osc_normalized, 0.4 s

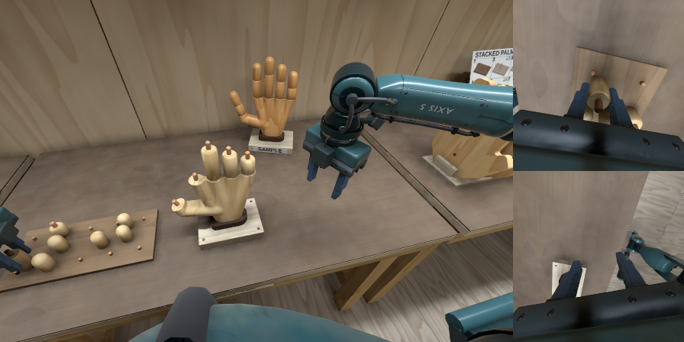R 399 -240 201, 0 0 -100, -91 -42 0, 56. L 473 454 51, 0 0 -100, 100 -2 0, 31. Base. Camera 109 -20 556, 70 -17 -69, -24 -97 0

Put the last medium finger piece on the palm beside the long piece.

[0.000, 0.000, 0.000, 0.000, 0.000, 0.000, -0.01, 0.003, -0.094, 0.321, 0.000, 0.000, 0.000, 0.98, 0.000, 0.000, 0.000]
